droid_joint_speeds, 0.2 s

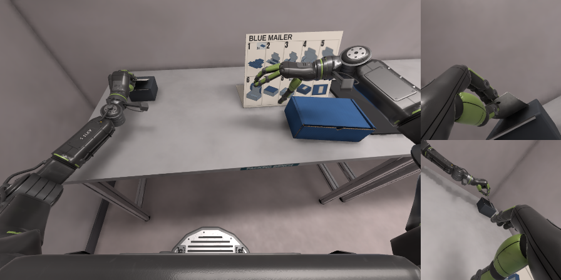R joints 77 53 -68 72 139 -65 -68, 559 -207 994, 12 49 -87, 21 84 50, 96, tips 15 -10 123, 21 103 125, 4 104 125, -12 105 122, -28 103 103. L joints 43 43 -43 79 -49 -26 103, 717 338 945, 88 6 -47, -47 -4 -88, 0, tips 15 -41 124, 24 -51 125, 6 -51 125, -10 -43 56, -22 -42 50. Torso joints 353. Base. Head 0 52. Camera 98 0 1315, 61 0 -79, 0 -100 0

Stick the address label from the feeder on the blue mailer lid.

[0.00, 0.00, 0.00, 0.00, 0.00, 0.00, 0.00, 0.00, 0.000, 0.000, 0.000, 0.000, 0.000, 0.000, 0.000, 0.000, 0.000, 0.000, 0.000, 0.000, 0.000, 0.000, 0.000, 0.07, 0.01, -0.02, -0.01, 0.10, 0.01, -0.07, 1.00, 0.000, 0.000, 0.000, 0.000, 0.000, 0.000, 0.000, 0.000, 0.000, 0.000, 0.000, 0.000, 0.000, 0.000, 0.000, 0.000, 0.000, 0.000, 0.00, 0.00, 0.00]
